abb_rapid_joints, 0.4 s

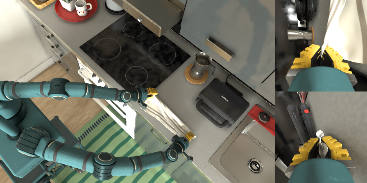R joints -115 -61 -142 55 42 22 165, 668 -677 935, 92 -3 -38, -38 1 -92, 0. L joints -48 90 -23 44 74 -13 32, 713 -364 950, 83 -42 -37, -33 17 -93, 0. Torso joints 98. Camera 170 -710 2226, 34 30 -89, 71 -71 3
T_ROB_R: MoveAbsJ [-115.2,-60.7,-142.0,54.7,41.7,22.4,165.0], vmax, fine, tool0;
T_ROB_R: g_MoveTo 0.4;
T_ROB_L: MoveAbsJ [-48.3,90.1,-23.0,43.6,73.6,-12.8,31.9], vmax, fine, tool0;
T_ROB_L: g_MoveTo 0.4;
Set_torso [98.3];

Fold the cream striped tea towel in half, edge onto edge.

T_ROB_R: g_MoveTo 0.0;
T_ROB_L: MoveAbsJ [-49.2,89.4,-22.9,45.5,73.0,-14.4,33.3], vmax, fine, tool0;
